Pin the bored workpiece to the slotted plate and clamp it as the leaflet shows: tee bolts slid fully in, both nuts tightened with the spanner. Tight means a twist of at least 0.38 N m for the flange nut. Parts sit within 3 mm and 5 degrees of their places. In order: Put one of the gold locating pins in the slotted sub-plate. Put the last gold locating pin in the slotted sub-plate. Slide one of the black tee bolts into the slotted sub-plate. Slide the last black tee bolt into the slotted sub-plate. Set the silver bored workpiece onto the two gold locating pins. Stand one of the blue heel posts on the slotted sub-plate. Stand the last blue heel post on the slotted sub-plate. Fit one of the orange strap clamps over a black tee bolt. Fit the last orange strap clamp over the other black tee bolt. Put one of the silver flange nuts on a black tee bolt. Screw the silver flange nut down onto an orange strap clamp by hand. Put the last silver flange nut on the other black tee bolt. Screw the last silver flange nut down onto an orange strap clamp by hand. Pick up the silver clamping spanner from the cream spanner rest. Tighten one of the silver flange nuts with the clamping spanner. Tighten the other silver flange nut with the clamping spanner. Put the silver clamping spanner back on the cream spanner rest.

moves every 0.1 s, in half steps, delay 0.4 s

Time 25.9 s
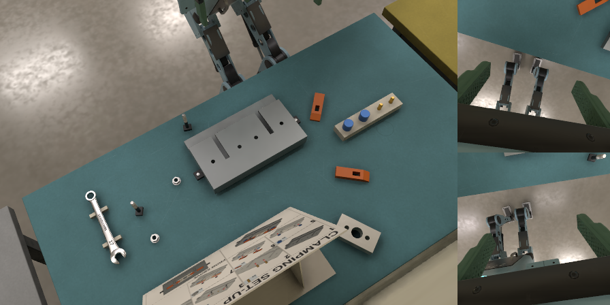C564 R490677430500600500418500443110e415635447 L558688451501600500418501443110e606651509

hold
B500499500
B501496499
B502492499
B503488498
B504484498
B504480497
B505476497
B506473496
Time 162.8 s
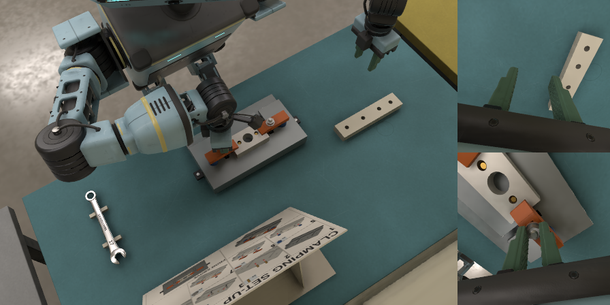C564 R485728365501600500495500400016e413670338 L579719419501600500552500415042e592684493

R498502499499616502500
R498502499499616502500e503470516
R498502499499616502500
R498502499499618502500e504468518
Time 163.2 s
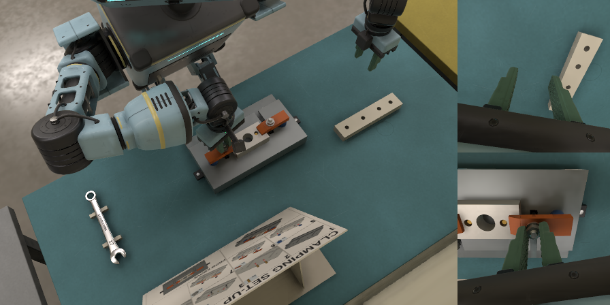C564 R485728365500600500420500440016e413664340 L579719419501600500552500415042e592684493

R498502499499608502500
R498502499500568500500
R500502500500518500510
R500502500500456500500e500530483
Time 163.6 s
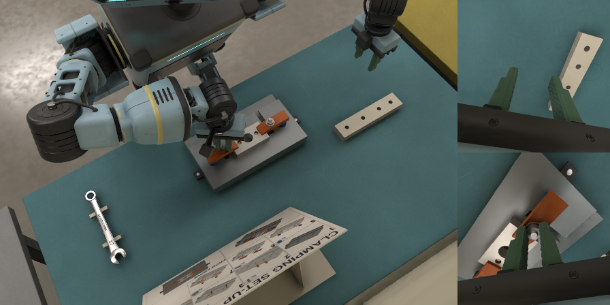C564 R485728365500600500403500523016e413658343 L579719419501600500552500415042e592684493

R500500500500406500500
R500500500500386500500
R500498500500384500500
R500500500500384500500e500526487
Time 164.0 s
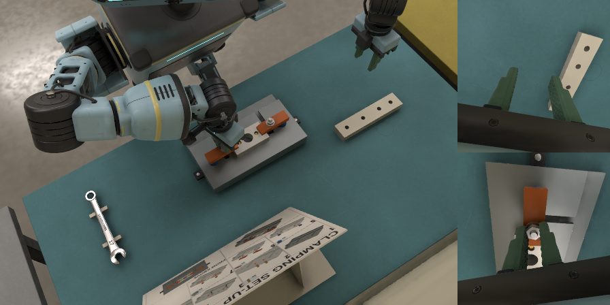C564 R485728365500600500426500567022e413654345 L579719419501600500552500415042e592684493

R500500500500384500500
R502500501500382500500e502524490
R500500500500384500500
R500500500500384500500e501522492
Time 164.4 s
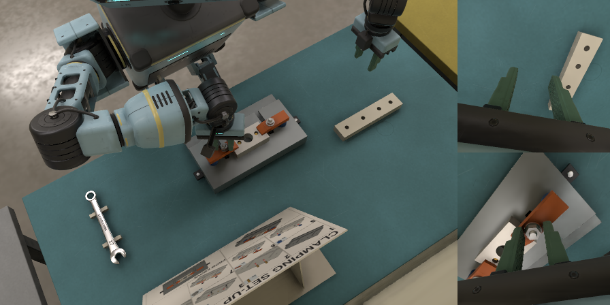C564 R485728365500600500400500497026e413664340 L579719419501600500552500415042e592684493

R500500500500384500500
R500500500500384500500
R500500500500384500500e500520494
R500500500500382500500
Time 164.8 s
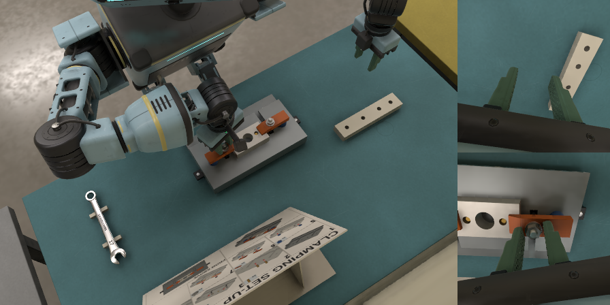C564 R485728365500600500438500421026e413669338 L579719419501600500552500415042e592684493

R500500500500384500500e506520496
R500500500500388500500e503506499
R500500500500392500500
R500500500500390500500e505514498
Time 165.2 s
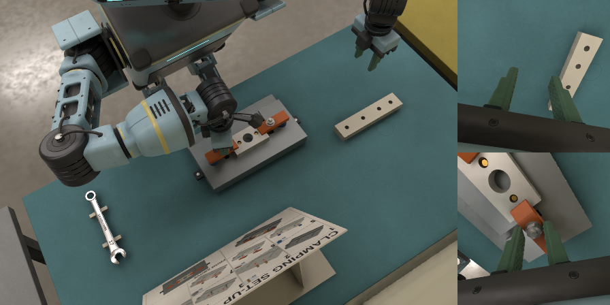C564 R485728365500600500520500402026e413674337 L579719419501600500552500415042e592684493

R500502500500386500500
R500500500500384500500e503516497
R500500500500384500500
R500500500500384500500e503516497
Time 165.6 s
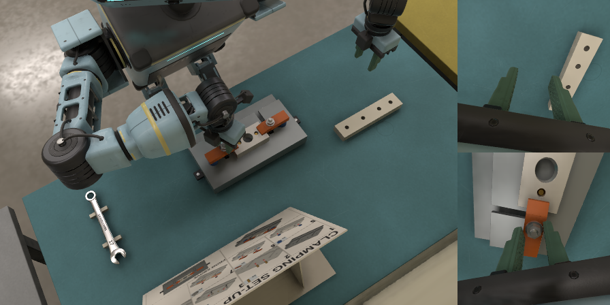C564 R485728365500600500587500450026e414677336 L579719419501600500552500415042e592684493

R500500500500384500500
R500500500500382500500e503518497
R500500500500386500486
R500500500500422500500
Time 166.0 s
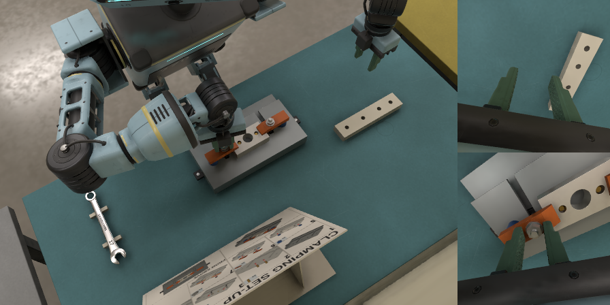C564 R485728365500600500594500533026e414681335 L579719419501600500552500415042e592684493

hold
R500500500500494500500
hold
hold
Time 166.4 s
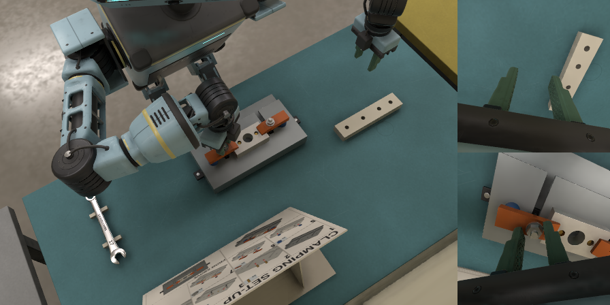C564 R485728365499600500536500593025e415685334 L579719419501600500552500415042e592684493

R500500500500550500500e499488502
R500500500500598500500
R500502500500616500500e497480503
R500502500500616500500
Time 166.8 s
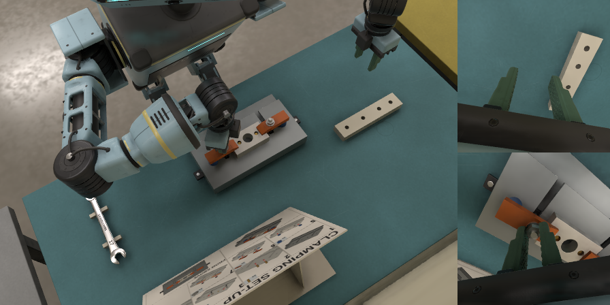C564 R485728365499600500522500597016e416686334 L579719419501600500552500415042e592684493

R500502500500616500500e496476505
R500502500500616500500
R501502498500618500500
R501502498500618500500e496478505
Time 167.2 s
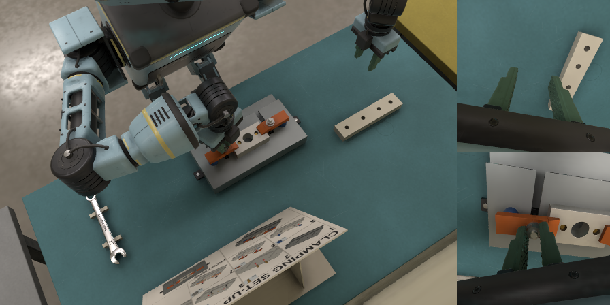C564 R485728365500600500572500570016e415683335 L579719419501600500552500415042e592683493

R500502500500618500500
R498502499500616500500
R498502499499616502500e496480505
R498502499499618502500
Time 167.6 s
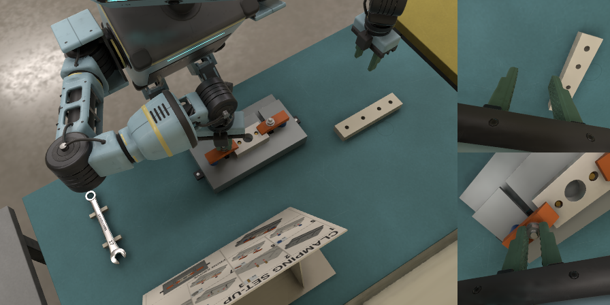C564 R485728365500600500600500490016e414679335 L579719419501600500552500415042e592684493

R500502500499618502500e499472508
R500502500500616500500
R498502499500616500500
R498502499499616502500e499478508
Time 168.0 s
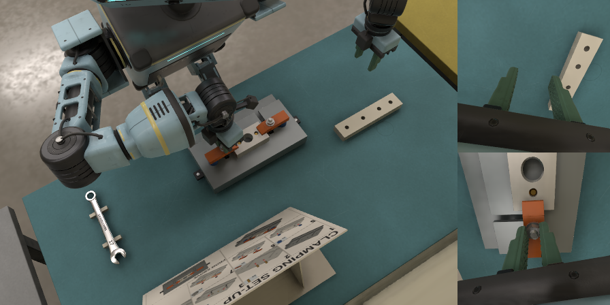C564 R485728365500600500557500418016e413674336 L579719419501600500552500415042e592684493

R498502499499618502500
R498502499499616502500e500472511
R498502499500616500500
R498502499499616502500e501470513
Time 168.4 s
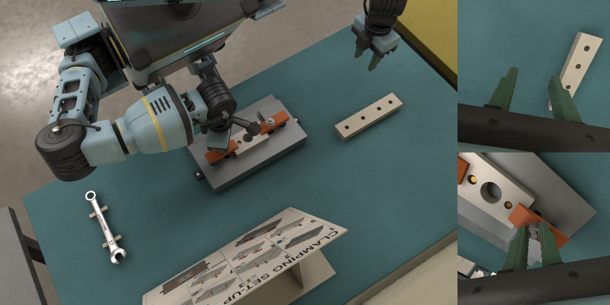C564 R485728365501600500473500404016e413670338 L579719419501600500552500415042e592684493

R498502499499616502500
R498502499499618502500e502466518
R498502499499618502500
R498502499499610502500
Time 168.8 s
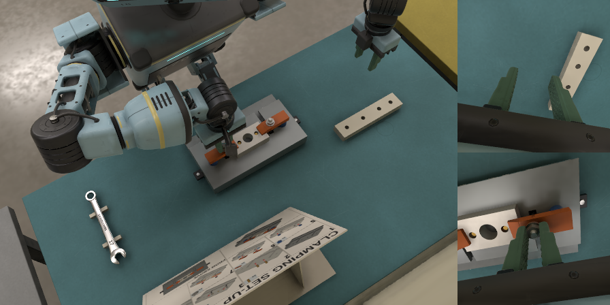C564 R485728365500600500409500459016e413664340 L579719419501600500552500415042e592684493

R500502500500568500500
R500502500500516500510
R500502500500454500500
R500502500500406500500e500544477
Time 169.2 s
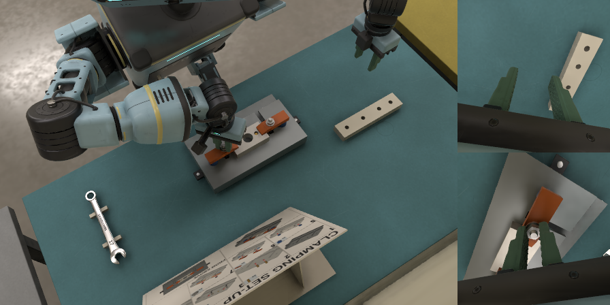C564 R485728365500600500410500544016e413657344 L579719419501600500552500415042e592684493

R500500500500386500500
R500500500500384500500
R502498501500384500500e500528487
R502500501500384500500
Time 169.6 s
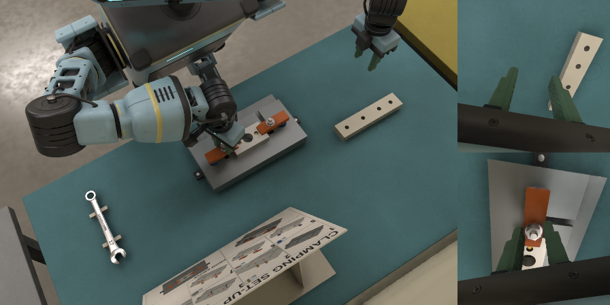C564 R485729365500600500418500557026e413657344 L579719419501600500552500415042e592684493

R500500500500384500500e501522492
R500500500500382500500
R500500500500382500500e501522492
R500500500500384500500
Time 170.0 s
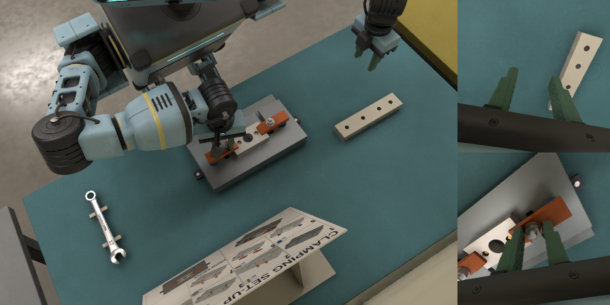C564 R485729365500600500403500475026e413666339 L579719419501600500552500415042e592684493

R500500500500384500500e501524492
R500500500500384500500
R500500500500388500500e504520495
R500500500500392500500e499508497
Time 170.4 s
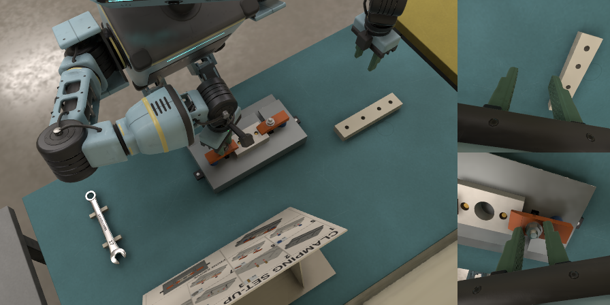C564 R485729365500600500457500410026e413671337 L579719419501600500552500415042e592684493

R500500500500390500500e498502499
R500500500500386500500
R500500500500384500500e503514497
R500500500500382500500
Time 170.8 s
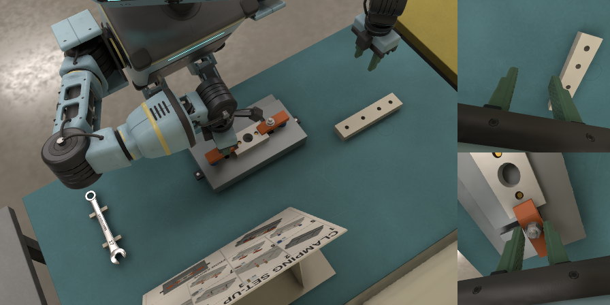C564 R485729365500600500540500408026e414676336 L579719419501600500552500415042e592684493

R500500500500382500500
R500500500500384500500e505516498
R500500500500384500500
R500500500500382500500
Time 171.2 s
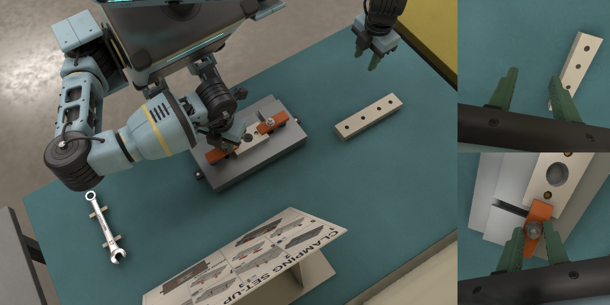C564 R485729365500600500595500469026e414678335 L579719419501600500552500415042e592684493

R500502500500384500500e505518498
R500500500500388500486
R500500500500422500500
R500500500500468500500
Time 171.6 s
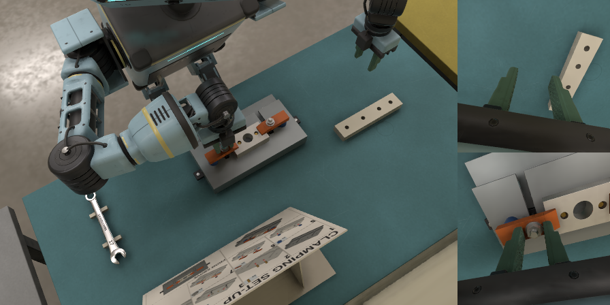C564 R485728365500600500585500553026e415682335 L579719419501600500552500415042e592684493

hold
hold
hold
R500500500500548500500e497488503
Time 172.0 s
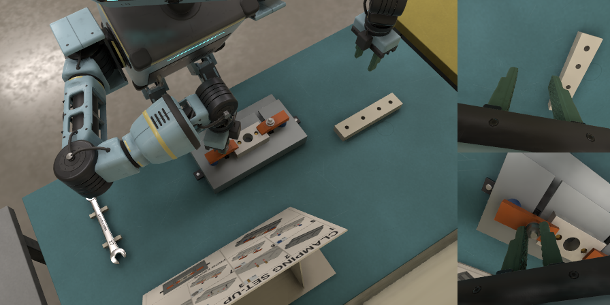C564 R485729365499600500525500597016e416686334 L579719419501600500552500415042e592684493

R500500500500598500500
R500500500500616500500
R500500500500616500500e493482502
R500500500500616500500
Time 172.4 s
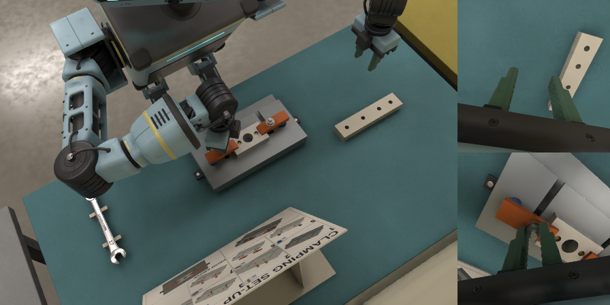C564 R485729365499600500526500596016e416686334 L579719419501600500552500415042e592684493

R500502500500616500500e496476505
R500502500499618502500
R500502500499616502500
R500502500500616500500
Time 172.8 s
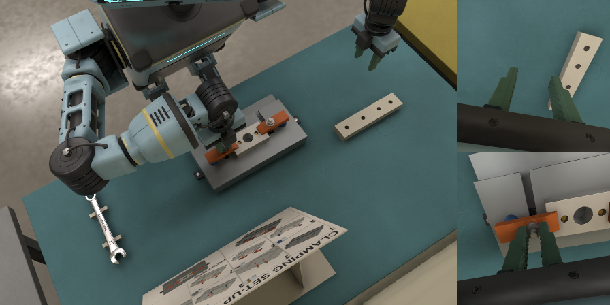C564 R485729365500600501590500543016e415683335 L579719419501600500552500415042e592685493

R498502499500616500500e496478505
R498502499500616500500
R500502500499616502500
R500502500499618502500e500478506
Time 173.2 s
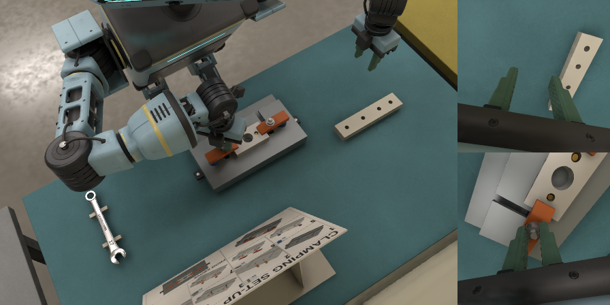C564 R485729365500600500591500459016e414679336 L579719419501600500552500415042e592685493

R500502500500618500500
R498502499500616500500e497472509
R498502499500616500500
R498502499499618502500
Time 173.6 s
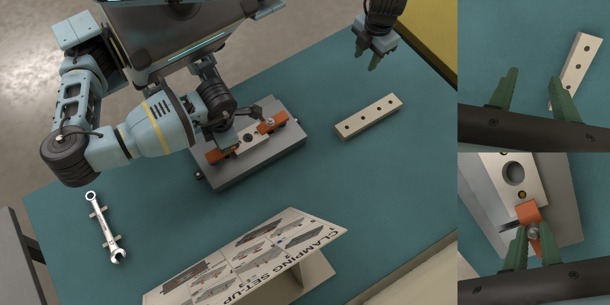C564 R485729365500600500527500404016e413675336 L579719419501600500552500415042e592684493

R500502500499616502500e503476510
R498502499499616502500
R498502499499616502500e501470513
R498502499500616500500
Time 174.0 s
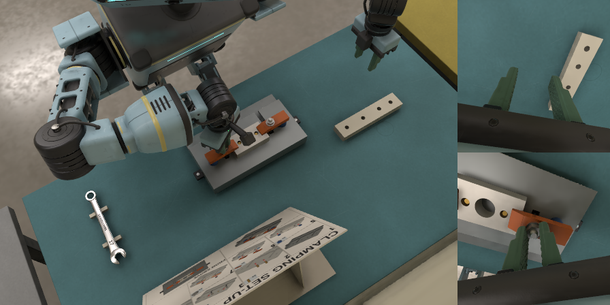C564 R485729365501600500443500418016e413669338 L579719419501600500552500415042e592684493

R498502499499618502500e501468515
R498502499499616502500
R498502499499608502500
R498502499500568500500
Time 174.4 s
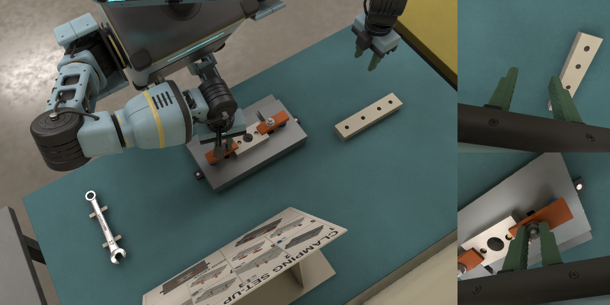C564 R485729365500600500401500490016e413663340 L579719419501600500552500415042e592684493

R500502500500518500510
R500502500500458500500e501508496
R500500500500410500500
R500500500500390500500e500524487
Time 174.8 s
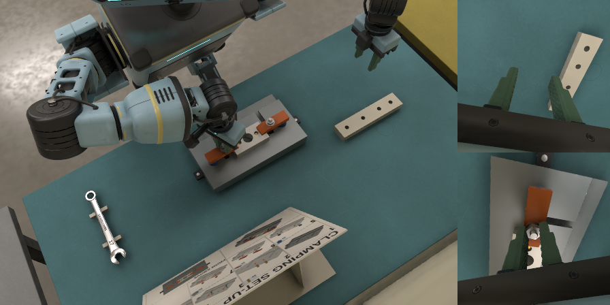C564 R485729365500600500424500565016e413658343 L579719419501600500552500415042e592684493

R500500500500388500500
R502500501500388500500
R500500500500388500500e500524489
R501500498500388500500
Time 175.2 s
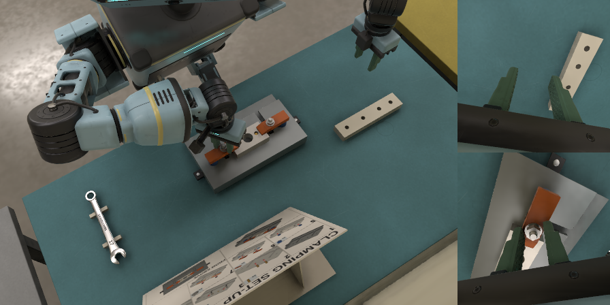C564 R485729365500600500405500530026e413659343 L579719419501600500552500415042e592684493

R500500500500388500500
R500500500500388500500e502526490
R500500500500388500500
R500500500500388500500e502518494
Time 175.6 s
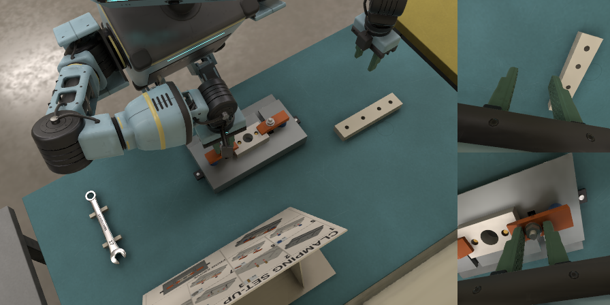C564 R485729365500600500414500450026e413665340 L579719419501600500552500415042e592684493

R500500500500390500500
R500500500500388500500
R500500500500388500500e502520494
R500500500500388500500
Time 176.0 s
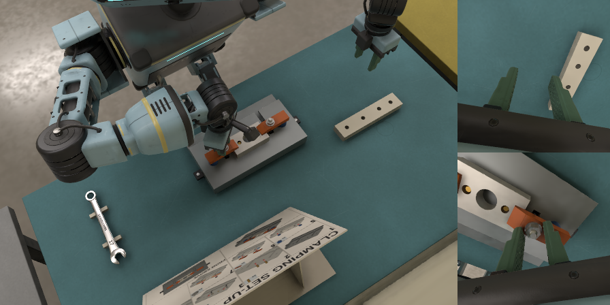C564 R485729365500600500480500402026e413671338 L579719419501600500552500415042e592684493

R500500500500388500500e506520496
R500500500500388500500
R500500500500388500500e505514498
R500502500500390500500
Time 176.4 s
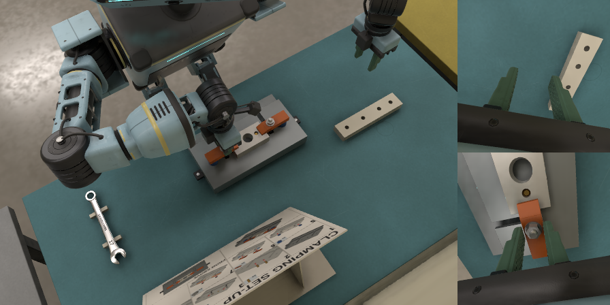C564 R485729365500600500559500419026e413675336 L579719419501600500552500415042e592684493

R500500500500396500486
R500500500500434500500
R500500500500476500500
hold
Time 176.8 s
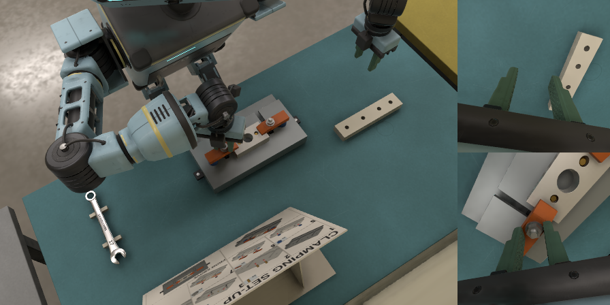C564 R485729365500600500599500490026e414679335 L579719419501600500552500415042e592684493

hold
hold
R500500500500548500500e497484503
R500500500500594500500
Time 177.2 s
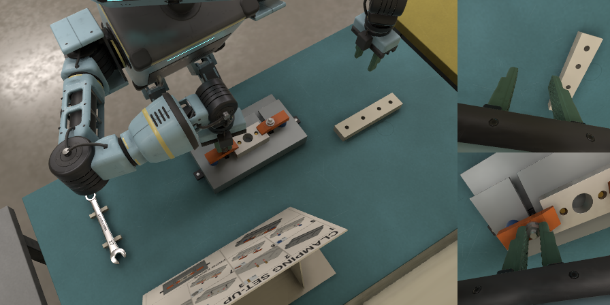C564 R485729365500600500596500529016e415682335 L579719419501600500552500415042e592684493

R500500500500612500500
R500500500500612500500e494478504
R500500500500612500500
R500500500500614500500
R500500500500614500500e498480506
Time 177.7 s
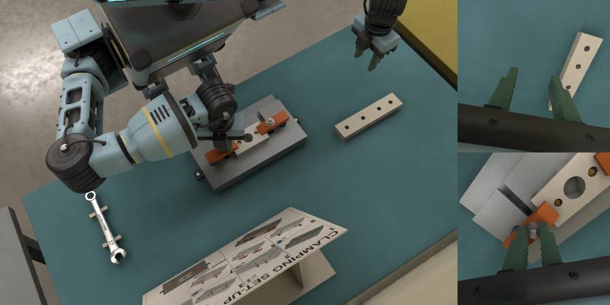C564 R485729365500600500599500485016e414680335 L579719419501600500552500415042e592684493

R500500500499612502500
R500500500499612502500
R501500498497612501500e499472508
R501500498498612499500
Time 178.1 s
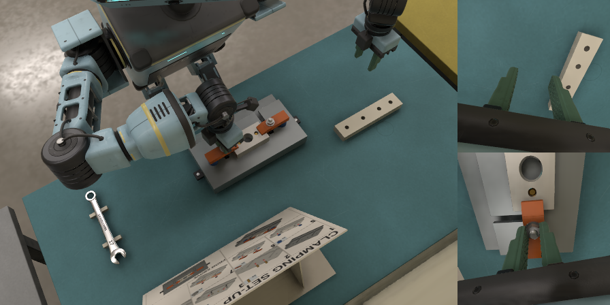C564 R485729365500600501555500416016e413676336 L579719419501600500552500415042e592684493

R501500498500612500500
R501500498500614500500e498474510
R498500499499614502500
R498500499497614501500
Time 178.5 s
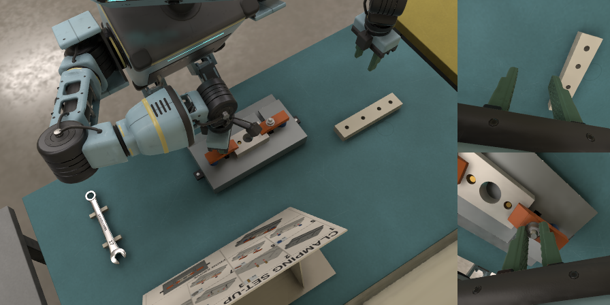C564 R485729365500600500474500403016e413671337 L579719419501600500552500415042e592684493

R499500497499612502500e501470513
R499500497499612502500
R498500499499606502500
R499500497498568499500
